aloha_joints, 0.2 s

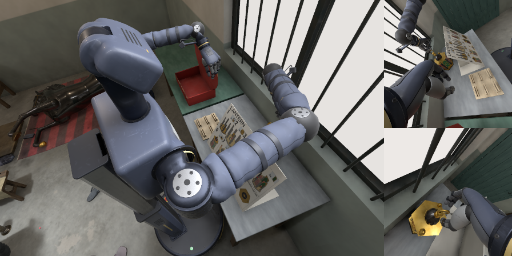R joints 90 5 -103 64 76 -110 147, 592 -91 1057, 0 0 -100, 0 -100 0, 38, tips 15 21 124, 24 73 125, 7 74 125, -9 39 65, -22 39 59. L joints 83 71 -81 97 125 -75 -68, 471 296 1128, 0 -7 -100, -1 100 -7, 7, tips 16 -31 125, 15 -62 126, 6 -44 75, -10 -40 66, -22 -39 60. Torso joints 815. Base. Camera 52 -373 1733, 21 57 -79, 85 -51 -14
[1.448, 1.236, -1.415, 1.689, 2.188, -1.312, -1.191, 0.07, 0.016, -0.031, 0.125, 0.015, -0.062, 0.126, 0.006, -0.044, 0.075, -0.010, -0.040, 0.066, -0.022, -0.039, 0.060, 1.577, 0.089, -1.803, 1.121, 1.333, -1.919, 2.561, 0.39, 0.015, 0.021, 0.124, 0.024, 0.073, 0.125, 0.007, 0.074, 0.125, -0.009, 0.039, 0.065, -0.022, 0.039, 0.059, 0.815, 0.000, 0.000, 0.000]

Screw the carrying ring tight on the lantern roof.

[1.449, 1.236, -1.415, 1.693, 2.186, -1.311, -1.187, 0.07, 0.016, -0.030, 0.125, 0.015, -0.062, 0.126, 0.007, -0.044, 0.074, -0.010, -0.040, 0.066, -0.021, -0.039, 0.059, 1.606, 0.165, -1.829, 1.304, 1.242, -1.826, 2.405, 0.41, 0.015, 0.020, 0.124, 0.024, 0.074, 0.125, 0.006, 0.075, 0.125, -0.010, 0.040, 0.066, -0.021, 0.039, 0.059, 0.815, 0.000, 0.000, 0.000]
